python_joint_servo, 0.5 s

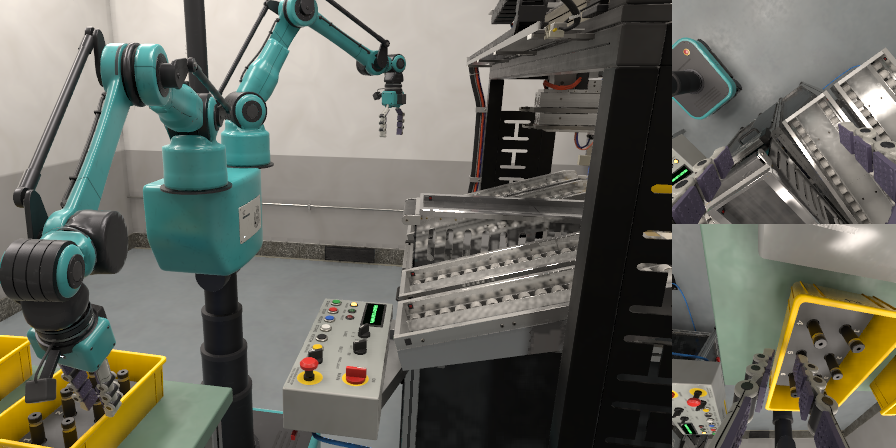R joints 78 75 130 -2 113 -166, 141 -760 971, -12 38 -92, -99 3 14, 26. L joints 43 33 117 0 90 -68, 457 574 1222, 0 0 -100, 42 91 0, 116. Torso joints 380. Camera 573 -1308 1404, -16 95 -27, 99 17 1
right.servo_j([1.369, 1.311, 2.272, -0.042, 1.977, -2.893])
right.gripper.move(0.026)
left.servo_j([0.755, 0.568, 2.036, 0.006, 1.571, -1.189])
left.gripper.move(0.116)
torso.move(0.380)

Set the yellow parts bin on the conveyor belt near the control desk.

right.servo_j([1.355, 1.302, 2.512, -0.042, 1.978, -2.890])
